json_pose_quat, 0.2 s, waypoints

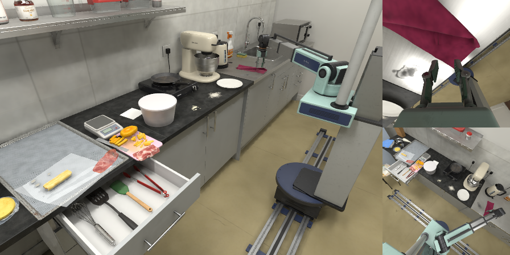R 663 -379 198, 0 0 -100, -73 -69 0, 36. Base. Camera -126 1579 834, 53 -66 -53, -78 -62 0
{"arm": {"position": [0.663, -0.379, 0.198], "rotation": [0.002, -0.918, 0.396, 0.000], "gripper": 0.036}, "base": [0.000, 0.000, 0.000]}

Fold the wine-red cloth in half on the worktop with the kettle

{"arm": {"position": [0.665, -0.379, 0.196], "rotation": [0.000, -0.918, 0.397, 0.001]}}
